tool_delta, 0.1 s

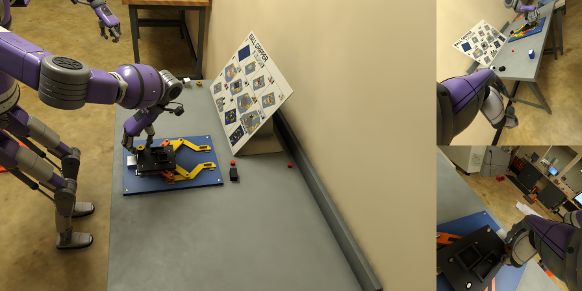R -182 679 655, 0 100 0, -84 0 -54, 28, tips 15 25 124, 24 69 125, 6 68 125, -10 40 66. L -415 618 1230, -1 100 -1, -84 -1 54, 17, tips 17 -25 107, 17 -69 108, 6 -44 74, -10 -40 66. Base. Camera 1575, 7 70 71, 100 -10 0

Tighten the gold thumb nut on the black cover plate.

R500500500500500500492t500504500i500496500m500495500r500500500 L500500500500500500501t500500500i500500500m500500500r500500499 B500500500
